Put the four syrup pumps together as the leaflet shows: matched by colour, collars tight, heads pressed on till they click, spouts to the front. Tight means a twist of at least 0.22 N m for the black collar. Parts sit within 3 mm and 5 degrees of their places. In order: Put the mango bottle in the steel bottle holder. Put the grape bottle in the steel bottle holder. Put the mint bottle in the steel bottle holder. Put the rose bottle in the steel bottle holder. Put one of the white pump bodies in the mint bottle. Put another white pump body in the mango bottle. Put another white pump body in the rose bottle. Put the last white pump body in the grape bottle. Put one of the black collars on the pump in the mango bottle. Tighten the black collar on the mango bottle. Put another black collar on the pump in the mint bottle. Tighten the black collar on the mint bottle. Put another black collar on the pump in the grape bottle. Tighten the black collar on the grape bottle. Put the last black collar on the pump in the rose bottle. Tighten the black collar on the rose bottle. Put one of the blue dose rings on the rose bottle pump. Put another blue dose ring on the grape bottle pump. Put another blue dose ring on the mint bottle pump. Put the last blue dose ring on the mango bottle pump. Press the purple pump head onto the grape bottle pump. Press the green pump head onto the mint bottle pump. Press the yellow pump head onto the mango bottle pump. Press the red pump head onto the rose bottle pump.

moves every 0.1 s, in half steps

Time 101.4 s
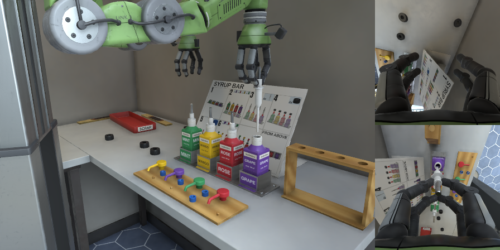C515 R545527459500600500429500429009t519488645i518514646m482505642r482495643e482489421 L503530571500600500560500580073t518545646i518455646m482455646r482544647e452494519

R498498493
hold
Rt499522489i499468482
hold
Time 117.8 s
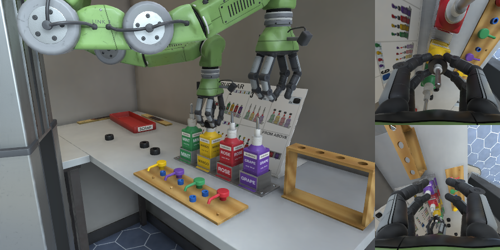C515 R549530423500600500411500454032t518476646i518524646m482524646r482476647e478493407 L518565491500600500444500417021t520518645i518482645m482481645r482519645e441503496

L498500499500424500500t499509501i500491501m500491501r500509501
L498498499500400500500t499506501i500492501r500509501
L498498501500390500500i500496501m500496501r500503501
L498498499500390500500
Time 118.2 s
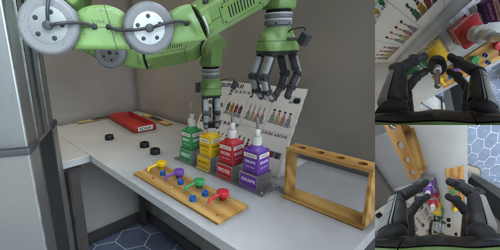C515 R549530423500600500411500454032t518476646i518524646m482524646r482476647e478493407 L518565491500600500499500400036t519526646i518474646m482474646r482528646e441506496

L498498499500390500500
L498498499501390498500r500499500
L498498499500390500500
L498498499500392500500
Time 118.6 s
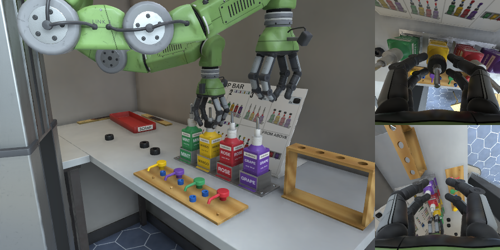C515 R549531423500600500411500454032t518476646i518524646m482524646r482476647e478493407 L518565491500600500573500432037t518526646i518473646m482473646r482527646e441510496

L498498499502390501500
L498500501502390501500
L498498499500392500500
L498498499500392500500
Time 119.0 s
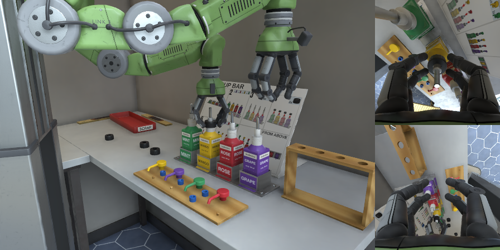C515 R549530423500600500411500454032t518476646i518524646m482524646r482476647e478493407 L518565491500600500600500508037t518526646i518473646m482473646r482527646e442514496

L498498499500390500500
L498500499500390500500e502508501
L498498499500390500500
L498498501500390500500
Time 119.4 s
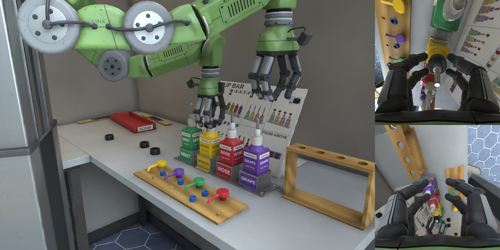C515 R549530423500600500411500454032t518476646i518524646m482524646r482476647e478493407 L518564491500600500553500585037t518526646i518473646m482473646r482527646e442517496

L498498501500390500500
L498500499500390500500
L498498499500392500500
L498498499500392500500
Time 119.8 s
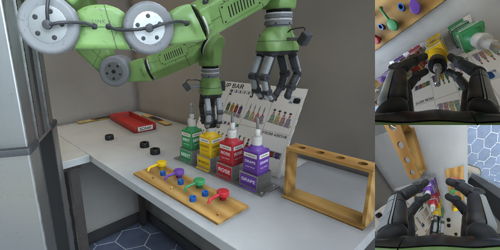C515 R549531423500600500411500454032t518476646i518524646m482524646r482476647e478493407 L518564491500600500474500597037t518526646i518473646m482473646r482527646e443521496

L498498499500390500500
L498498499500390500500
L498500499500390500500
L498500499500390500500
